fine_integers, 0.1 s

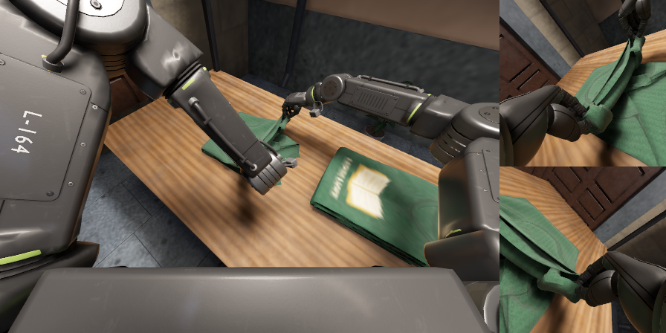R 642 -150 936, 14 7 -99, 61 78 14, 0, tips 12 38 103, 17 49 106, 3 47 104, -11 42 103, -23 44 92. L 425 -1 937, 21 0 -98, -89 -41 -19, 0, tips 14 -38 102, 17 -50 105, 3 -48 104, -11 -44 102, -24 -46 92. Base. Head 0 56. Camera 126 -1 1362, 56 0 -83, 0 -100 0
64233,-14996,93635,9896,28601,1706,0,1241,3789,10272,1701,4860,10578,327,4735,10432,-1070,4233,10255,-2286,4447,9162,42479,-73,93668,-25301,16461,-2720,0,1416,-3787,10190,1749,-5028,10540,330,-4784,10398,-1051,-4365,10227,-2355,-4597,9212,0,0,0,-13,9780

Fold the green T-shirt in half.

65523,-13394,93696,9909,28564,1725,0,1471,5469,9460,1658,3452,9985,353,4393,10288,-1070,4226,10256,-2278,4443,9163,43831,1621,93664,-25291,16448,-2723,0,1531,-5221,9502,1684,-3712,10031,357,-4444,10234,-1052,-4447,10225,-2348,-4593,9213,-840,-1073,7,-17,9778
